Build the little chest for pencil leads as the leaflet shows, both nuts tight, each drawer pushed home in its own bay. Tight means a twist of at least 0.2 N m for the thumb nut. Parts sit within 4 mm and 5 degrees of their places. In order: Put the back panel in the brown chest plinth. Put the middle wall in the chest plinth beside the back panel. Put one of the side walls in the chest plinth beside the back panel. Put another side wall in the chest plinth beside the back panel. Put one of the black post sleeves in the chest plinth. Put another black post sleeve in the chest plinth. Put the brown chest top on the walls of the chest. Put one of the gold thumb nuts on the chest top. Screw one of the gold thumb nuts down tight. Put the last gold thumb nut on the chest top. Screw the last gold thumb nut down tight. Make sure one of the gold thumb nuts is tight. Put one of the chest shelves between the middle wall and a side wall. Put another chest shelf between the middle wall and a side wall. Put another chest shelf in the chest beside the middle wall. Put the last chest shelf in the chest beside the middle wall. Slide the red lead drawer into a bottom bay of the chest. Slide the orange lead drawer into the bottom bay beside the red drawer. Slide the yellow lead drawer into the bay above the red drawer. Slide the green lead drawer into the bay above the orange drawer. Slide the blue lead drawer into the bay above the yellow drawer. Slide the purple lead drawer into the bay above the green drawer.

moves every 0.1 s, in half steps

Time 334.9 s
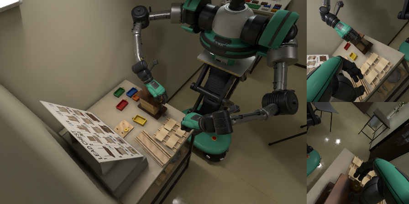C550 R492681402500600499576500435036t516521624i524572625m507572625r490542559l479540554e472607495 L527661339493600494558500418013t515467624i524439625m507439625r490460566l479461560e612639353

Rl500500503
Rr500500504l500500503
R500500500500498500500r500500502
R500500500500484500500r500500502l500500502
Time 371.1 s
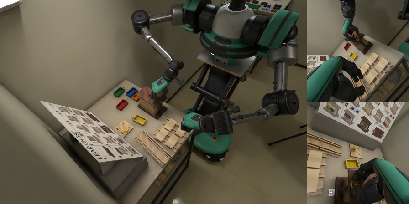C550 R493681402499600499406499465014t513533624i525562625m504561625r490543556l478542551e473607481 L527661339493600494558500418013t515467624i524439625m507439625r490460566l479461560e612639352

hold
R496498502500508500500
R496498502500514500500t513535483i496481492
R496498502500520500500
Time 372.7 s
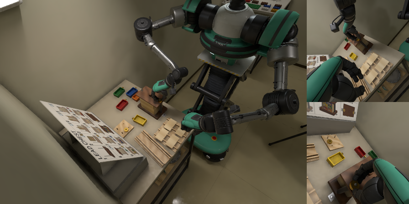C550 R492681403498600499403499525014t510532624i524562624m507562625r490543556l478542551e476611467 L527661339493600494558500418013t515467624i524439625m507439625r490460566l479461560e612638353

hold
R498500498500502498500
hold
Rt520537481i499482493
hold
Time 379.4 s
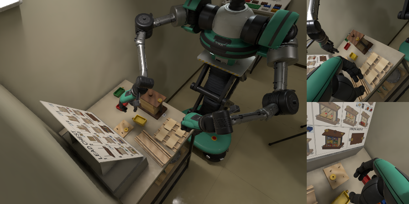C550 R451676382500600499402500518035t515522624i524572625m507572625r490541566l479539560e479603461 L527661339493600494558500418013t515467624i524439625m507439625r490460566l479461560e612639352

R464544470500498502500
R464546470500498502500
R466548470498496500500
R470550471
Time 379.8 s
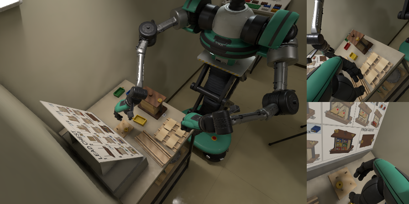C550 R443686376500600499401500516035t515522624i524572625m507572625r490541566l479539560e483610453 L527661339493600494558500418013t515467624i524439625m507439625r490460566l479461560e612639352

R479554478
R488556485
R493554493
R498546498
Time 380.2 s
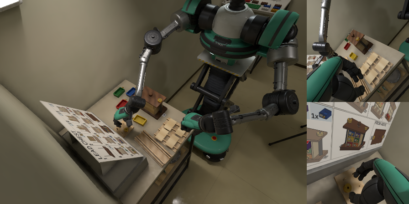C550 R441697373500600499401500516035t515522624i524572625m507572625r490541566l479539560e489619447 L527661339493600494558500418013t515467624i524439625m507439625r490460566l479461560e612639352

R500534500
R502524500
R502512500
R502504500
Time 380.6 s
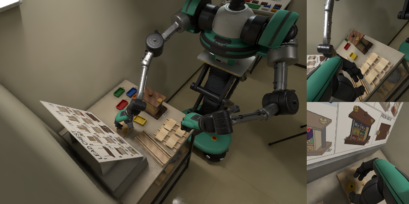C550 R441702373499600498401500516035t515522624i524572625m507572625r490541566l479539560e491622445 L527661339493600494558500418013t515467624i524439625m507439625r490460566l479461560e612639352

hold
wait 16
R498502500
R498506500502498500500
R498512502
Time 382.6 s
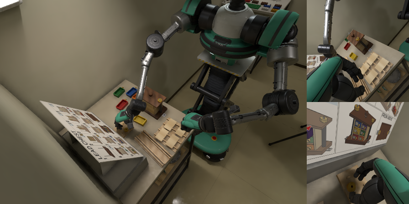C550 R441703373499600499401500516035t515522624i524572625m507572625r490541566l479539560e491623445 L527661339493600494558500418013t515467624i524439625m507439625r490460566l479461560e612639352

R498514502
R498516502
R498516500
R500516500
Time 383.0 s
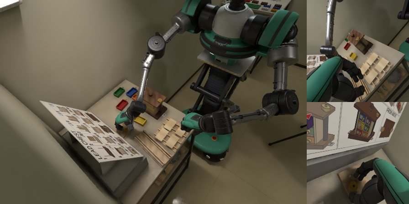C550 R440706373500600499401500516035t515522624i524572625m507572625r490541566l479539560e493625444 L527661339493600494558500418013t515467624i524439625m507439625r490460566l479461560e612639352

R500512500
R500508502
R500506502
R500504500
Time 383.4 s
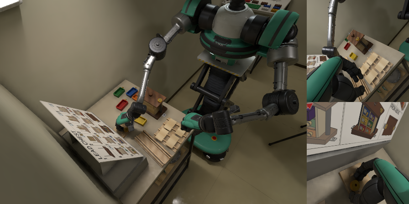C550 R440708373499600499401500516035t515522624i524572625m507572625r490541566l479539560e494626443 L527661339493600494558500418013t515467624i524439625m507439625r490460566l479461560e612639352

R500502500
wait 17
Ri500499500m500499500
Rt500505500i500495500m500495500
hold
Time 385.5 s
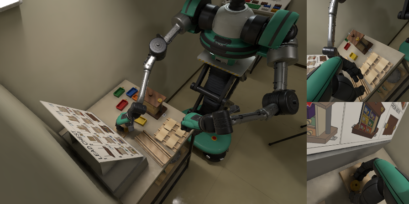C550 R440709373499600499401500516033t515522624i524570625m507571625r490541566l479539560e494627443 L527661339493600494558500418013t515467624i524439625m507439625r490460566l479461560e612639352

Ri500495500m500495500
Rt500504500i500495500m500495500
Ri500495500m500495500
Rt500504500i500495500m500495500
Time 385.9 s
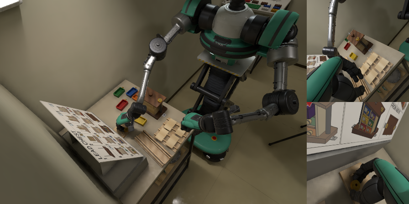C550 R440709373499600499401500516021t515528624i524564625m507564625r490541566l479539560e494627443 L527661339493600494558500418013t515467624i524439625m507439625r490460566l479461560e612639352

Rt500499500i500495500m499500500
Rt500501500i500499500m500499500
Rt500507498i499498499m500497498r500500499l500500499
Rt501512497i499497498m500494498r500500497l500500497
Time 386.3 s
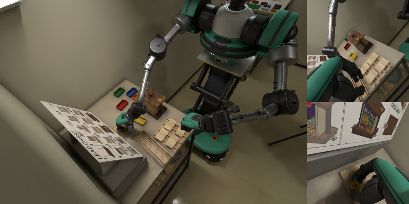C550 R440709373499600499401500516020t515527624i524562626m506563625r490541566l479539559e494627443 L527661339493600494558500418013t515467624i524439625m507439625r490460566l479461560e612639352

Rt501509498m500496499l501500497
Rt501509498m500495499r500500497
Rt501509498i500496499m500495498r500500497l501501498
Rl501500498
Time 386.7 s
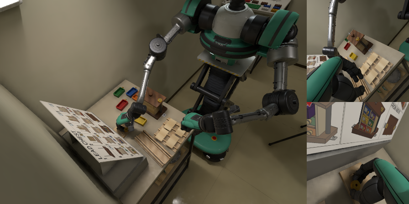C550 R440709373499600499401500516018t516529624i524562625m507563626r490541562l479539556e494627443 L527661339493600494558500418013t515467624i524439625m507439625r490460566l479461560e612639352

Rt500509498r500500497l500500498
R500498498t500510498i499496499l500500498
Rr500501497l500500498
hold
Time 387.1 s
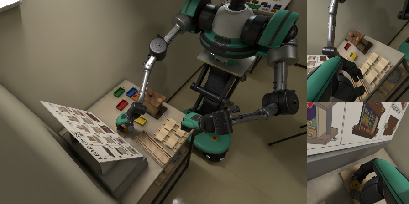C550 R440709373499600499401500516018t516529624i524561625m507563625r490541559l479540553e495627443 L527661339493600494558500418013t515467624i524439625m507439625r490460566l479461560e612639352

Rt500511497r500501498l500501498
Rr500501498
R500496500
R500490500t500510497m499494498r500501499l500501499
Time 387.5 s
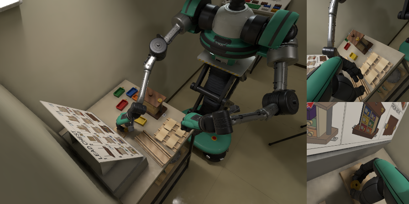C550 R440708373499600499401500515018t515529624i524562625m507563625r490542557l479541551e495627443 L527661339493600494558500418013t515467624i524439625m507439625r490460566l479461560e612639352

R500480500
R500470502
R501464506502498500500
R505464511502494500500
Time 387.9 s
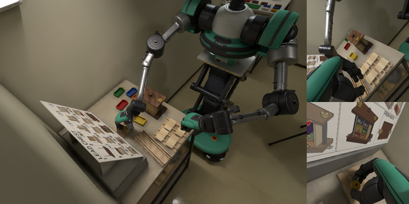C550 R440703373499600500401499515018t515529624i524562625m506563625r490543556l478541551e491623445 L527661339493600494558500418013t515467624i524439625m507439625r490460566l479461560e612639352

R508466519500490500500
R511470525500486500500t501511497i499495498
R514474531500484500500t501513496i499494498m500493497
R514474531500484498500
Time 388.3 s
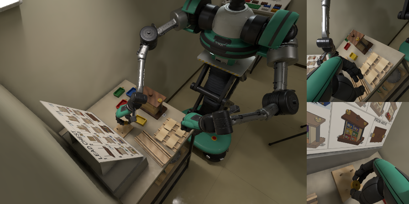C550 R443696378499600500400499505017t515530624i524561625m506563625r490543556l478541551e482615455 L527661339493600494558500418013t515467624i524439625m507439625r490460566l479461560e612639353

R511474529500484498500
R509478525502484500500
R506484519502488500500
R506486513500492498500
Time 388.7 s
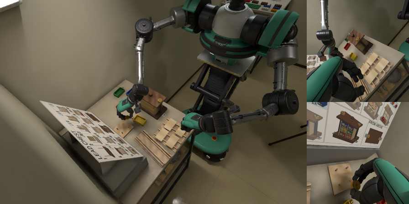C550 R445692384499600500400499494017t515530624i524561625m506563625r490543556l478541551e478611464 L527661339493600494558500418013t515467624i524439625m507439625r490460566l479461560e612639352

R507490509500494498500
R505494505
hold
hold
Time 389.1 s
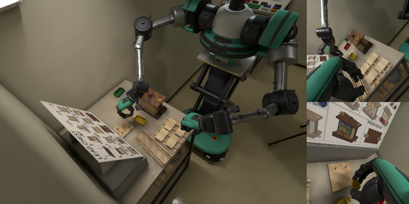C550 R445690385500600500400500492017t515530624i524561625m506563625r490543556l478541551e477609466 L527661339493600494558500418013t515467624i524439625m507439625r490460566l479461560e612639352

hold
R500494500 L500492500
R500478500e503492506 L502478502e495486507
R500460500e505478507 L502460502e493470513
R500448502e507464507 L500448502e491458513
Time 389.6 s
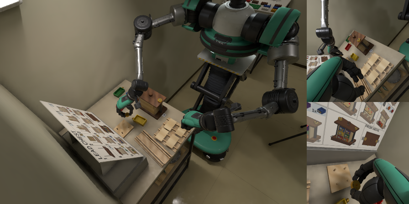C550 R445685385500600499400499492017t515530624i524561625m506563625r490543556l478541551e477607467 L527656339492600494558500418013t515467624i524439625m507439625r490460566l479461560e611635354

R502452504e507464505 L502452502e491460511
R500456500e506466503 L500456500e493460509
R500464498e506468501 L498462500e497462508
R500464498e506468501 L500466500e497464508
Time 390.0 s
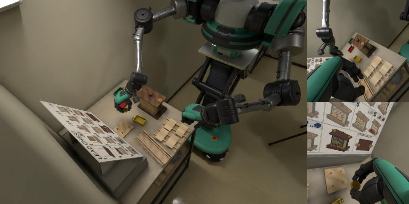C550 R445676385500600500400500492017t515530624i524561625m506563625r490543556l478541551e478599468 L527646339493600494558500418013t515467624i524439625m507439625r490460566l479461560e610626356

R500464500e504466502 L500464500e497464508
R500466502e504468502 L500464500e495464509
R502474502t500512497m500492497e506472499 L500474502e497468510
R502486500e506482499 L500486500e499478510
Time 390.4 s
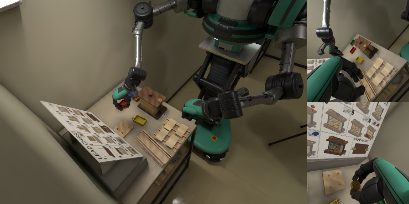C550 R445668385500600500400500492017t515530624i524561625m506563625r490543556l478541551e479593468 L527639339493600494558500418013t515467624i524439625m507439625r490460566l479461560e609619357

hold
hold
hold
hold
